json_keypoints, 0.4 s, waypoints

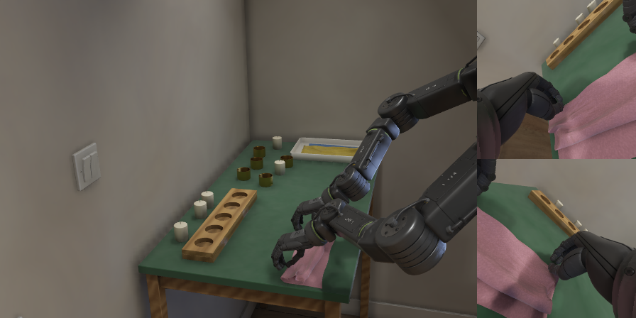R 547 -73 28, 21 0 -98, 98 0 21, 6, tips 13 32 103, 17 50 104, 3 52 105, -11 53 103, -23 55 92. L 553 103 28, 21 0 -98, -98 1 -21, 0, tips 14 -37 101, 17 -49 104, 3 -50 104, -11 -53 102, -24 -55 91. Base. Camera 272 1240 749, 31 -89 -35, -95 -31 -5
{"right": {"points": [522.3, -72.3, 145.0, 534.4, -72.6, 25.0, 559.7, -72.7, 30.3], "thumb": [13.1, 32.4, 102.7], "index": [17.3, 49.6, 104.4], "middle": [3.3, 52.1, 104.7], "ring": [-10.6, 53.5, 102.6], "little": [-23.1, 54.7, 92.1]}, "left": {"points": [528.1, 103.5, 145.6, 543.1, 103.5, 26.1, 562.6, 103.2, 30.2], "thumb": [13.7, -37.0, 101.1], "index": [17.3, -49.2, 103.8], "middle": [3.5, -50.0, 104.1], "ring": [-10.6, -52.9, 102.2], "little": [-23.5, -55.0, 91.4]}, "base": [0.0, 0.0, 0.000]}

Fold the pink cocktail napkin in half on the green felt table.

{"right": {"points": [521.7, -72.7, 137.4, 529.8, -72.9, 16.5, 563.3, -73.1, 23.6], "thumb": [12.8, 25.7, 104.2], "index": [17.3, 52.0, 104.7], "middle": [3.3, 52.6, 104.9], "ring": [-10.6, 53.4, 102.6], "little": [-23.0, 54.7, 92.1]}, "left": {"points": [527.9, 103.1, 137.7, 536.3, 103.1, 16.8, 569.2, 102.7, 23.8], "thumb": [12.7, -26.0, 104.1], "index": [17.3, -52.2, 104.8], "middle": [3.5, -53.1, 105.1], "ring": [-10.6, -53.4, 102.2], "little": [-23.5, -54.9, 91.4]}, "base": [0.0, -0.1, 0.000]}
